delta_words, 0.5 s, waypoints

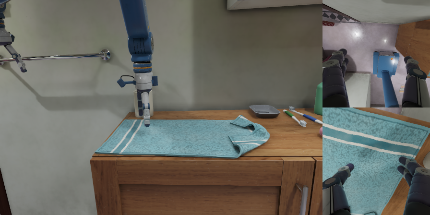R -64 216 734, -1 100 0, -15 0 99, 103, tips 0 -61 146, 12 59 147, -12 58 146. L -594 47 873, 0 100 0, 100 0 -10, 126, tips 0 75 145, 12 -74 147, -12 -74 147. Camera 267, -1 25 97, 100 5 0

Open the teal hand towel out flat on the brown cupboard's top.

R right 112 up 14 near 47 tipnear 2 ccw 11 tipleft 1 close 4t500502499i500499500m500500500 L right 0 tipaway 0
